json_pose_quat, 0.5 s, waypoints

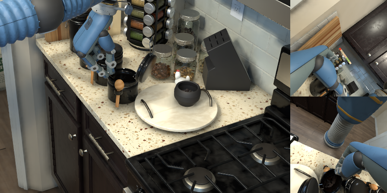R 769 26 1039, 41 -4 -91, -90 14 -41, 0, tips 28 63 198, 30 85 200, 11 72 101, -19 69 90. L 702 307 1175, 74 -68 -2, -68 -73 -9, 154, tips 26 17 196, 37 -167 199, 7 -168 200, -22 -169 194. Camera 128 -1282 1891, 44 71 -55, 87 -50 5
{"right": {"position": [0.769, 0.026, 1.039], "rotation": [0.145, -0.638, 0.741, -0.151], "gripper": 0.000, "thumb": [0.028, 0.063, 0.198], "index": [0.030, 0.085, 0.200], "middle": [0.011, 0.072, 0.101], "ring": [-0.019, 0.069, 0.090]}, "left": {"position": [0.702, 0.307, 1.175], "rotation": [0.226, 0.651, -0.289, 0.664], "gripper": 0.154, "thumb": [0.026, 0.017, 0.196], "index": [0.037, -0.167, 0.199], "middle": [0.007, -0.168, 0.200], "ring": [-0.022, -0.169, 0.194]}}

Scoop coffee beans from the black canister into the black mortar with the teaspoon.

{"right": {"position": [0.790, 0.028, 1.036], "rotation": [0.173, -0.634, 0.734, -0.173], "thumb": [0.031, 0.071, 0.195], "index": [0.032, 0.076, 0.197]}, "left": {"rotation": [0.226, 0.651, -0.289, 0.665]}}
